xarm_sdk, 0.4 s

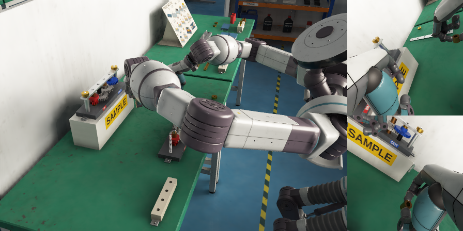R 774 -95 110, 10 0 -99, 99 6 10, 6, tips 24 38 133, 27 72 135, 9 56 79. L 848 118 154, 5 -4 -100, -70 71 -7, 16, tips 24 -33 133, 26 -84 135, 9 -54 93. Base. Camera 265 1194 877, 30 -78 -55, -93 -36 0
right.set_servo_cartesian([773.9, -94.7, 110.4, 174.0, 0.2, 93.4])
right.set_gripper_position(44)
right.move_thumb(24.2, 37.5, 132.7)
right.move_index(27.2, 72.2, 135.2)
right.move_middle(8.8, 56.0, 78.6)
left.set_servo_cartesian([847.6, 117.8, 153.9, -176.2, 0.4, -135.5])
left.set_gripper_position(114)
left.move_thumb(24.0, -32.7, 133.1)
left.move_index(25.8, -83.9, 134.9)
left.move_middle(8.6, -54.4, 92.9)
base.move(0.0, 0.0, 0.0)

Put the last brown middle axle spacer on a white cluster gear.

right.set_servo_cartesian([714.4, -7.8, 126.2, 174.4, 0.3, 93.5])
right.set_gripper_position(0)
right.move_thumb(25.1, 43.2, 130.8)
right.move_index(28.1, 66.9, 132.9)
right.move_middle(8.8, 56.0, 78.5)
left.set_servo_cartesian([847.7, 117.8, 153.6, -176.2, 0.4, -135.5])
left.move_thumb(23.9, -32.7, 133.1)
left.move_index(25.8, -84.0, 134.8)
left.move_middle(8.6, -53.9, 92.3)
base.move(0.0, 0.1, 0.0)
